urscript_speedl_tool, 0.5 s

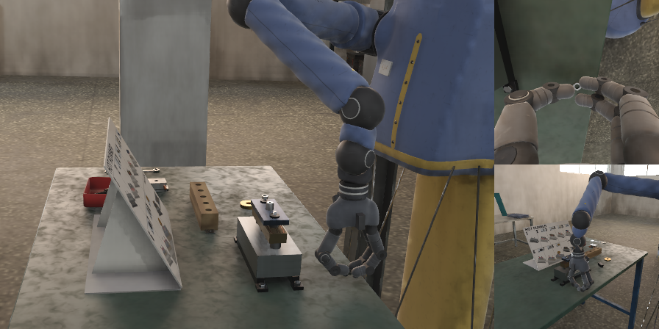R 252 582 1175, 7 100 1, 97 -7 22, 3, tips 0 -15 158, 15 13 161, -15 8 159. Base. Camera 604, 2 29 96, 100 -5 0

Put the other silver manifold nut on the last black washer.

speedl(in_tool([0.029, -0.065, -0.102, 0.01, 0.04, -0.38]), a=5)
rq_move(255)
set_thumb([0.000, 0.000, 0.000])
set_index([0.000, 0.000, 0.000])
set_middle([0.000, 0.000, 0.000])
set_base([0.000, 0.000, 0.000])
